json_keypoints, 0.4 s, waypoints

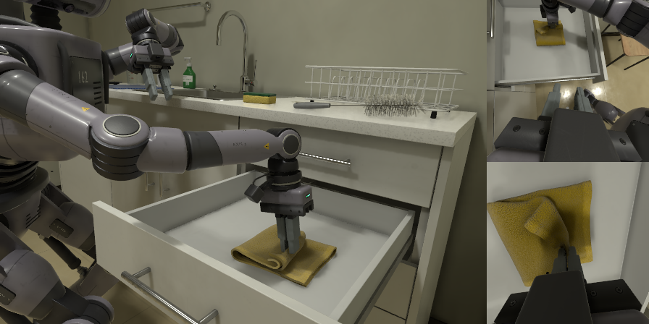R 610 -304 668, 14 -12 -98, 73 -66 18, 7. L 328 -47 943, 29 -50 -82, -86 -50 0, 28. Camera 432 -877 998, 13 96 -26, 99 -12 5
{"right": {"points": [593.6, -289.7, 785.8, 600.1, -294.8, 665.3, 620.1, -312.8, 670.3]}, "left": {"points": [293.0, 12.6, 1041.3, 306.7, -59.1, 943.1, 348.4, -34.9, 943.0]}}

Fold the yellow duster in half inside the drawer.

{"right": {"points": [599.4, -290.5, 785.9, 606.8, -296.4, 665.6, 625.6, -313.2, 670.3]}}
